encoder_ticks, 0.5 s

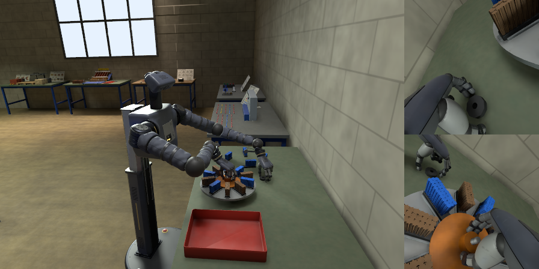R joints 72 13 -96 110 -146 92 -82, 460 42 896, 0 0 -100, 100 0 0, 36, tips 15 21 124, 23 73 126, 6 72 125, -10 40 66, -21 39 60. L joints 53 38 -59 61 86 -51 -41, 649 251 818, 0 0 -100, -66 75 0, 61, tips 15 -9 124, 24 -85 126, 6 -85 125, -10 -40 66, -21 -39 60. Torso joints 719. Base. Camera 761 -1270 1645, -31 89 -33, 95 32 -3
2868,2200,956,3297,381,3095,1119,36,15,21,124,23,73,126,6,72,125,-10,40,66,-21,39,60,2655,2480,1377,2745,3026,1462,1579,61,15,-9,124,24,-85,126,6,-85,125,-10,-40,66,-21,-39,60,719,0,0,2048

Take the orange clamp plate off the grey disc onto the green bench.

2871,2200,959,3299,385,3098,1118,14,19,57,111,22,54,121,5,54,119,-10,40,63,-21,39,57,2656,2482,1377,2750,3025,1461,1583,61,15,-8,124,24,-85,126,6,-85,125,-10,-40,66,-21,-39,60,719,0,0,2048
